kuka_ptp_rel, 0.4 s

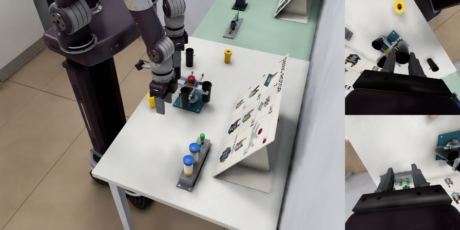R joints -2 19 37 99 0 25 -8, 411 -180 187, 0 0 -100, -17 99 0, 48. L joints -31 13 34 114 -1 18 78, 316 40 196, 0 0 -100, -72 70 0, 35. Torso joints 827. Base. Camera 858 -773 920, -39 56 -73, 84 55 -3

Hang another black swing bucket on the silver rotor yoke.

L: PTP_REL {A1 0.58, A2 0.67, A3 0.46, A4 -0.26, A5 1.64, A6 -0.95, A7 -1.63}
L: GRIP(28.7)
